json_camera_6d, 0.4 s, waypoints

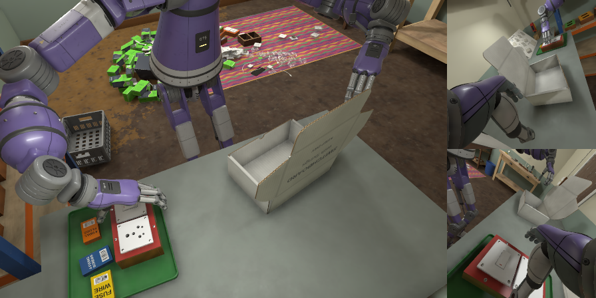R -220 147 679, 4 68 73, 93 -30 22, 96, tips 15 -26 115, 21 120 115, 3 121 116, -13 121 113. L 362 -157 790, -2 73 68, 46 -60 66, 70, tips 15 -4 124, 21 -90 125, 4 -89 125, -12 -89 121. Base. Camera 677, -3 -67 -74
{"right": {"position": [-0.220, 0.147, 0.679], "rotation": [-0.364, -0.673, 0.644, 0.930, -0.295, 0.218], "gripper": 0.096, "thumb": [0.015, -0.026, 0.115], "index": [0.021, 0.120, 0.115], "middle": [0.003, 0.121, 0.116], "ring": [-0.013, 0.121, 0.113]}, "left": {"position": [0.362, -0.157, 0.790], "rotation": [-0.890, -0.322, 0.323, 0.455, -0.597, 0.661], "gripper": 0.070, "thumb": [0.015, -0.004, 0.124], "index": [0.021, -0.090, 0.125], "middle": [0.004, -0.089, 0.125], "ring": [-0.012, -0.089, 0.121]}, "base": [0.000, 0.000, 0.000]}

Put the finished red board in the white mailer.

{"right": {"position": [-0.219, 0.178, 0.714], "rotation": [-0.364, -0.671, 0.646, 0.930, -0.293, 0.220], "gripper": 0.096, "thumb": [0.015, -0.026, 0.114], "index": [0.021, 0.120, 0.115], "middle": [0.004, 0.121, 0.116], "ring": [-0.013, 0.121, 0.113]}, "left": {"position": [0.362, -0.158, 0.790], "rotation": [-0.890, -0.322, 0.323, 0.455, -0.597, 0.661], "gripper": 0.070, "thumb": [0.015, -0.004, 0.124], "index": [0.021, -0.089, 0.125], "middle": [0.004, -0.089, 0.125], "ring": [-0.012, -0.090, 0.121]}, "base": [0.000, 0.000, 0.000]}
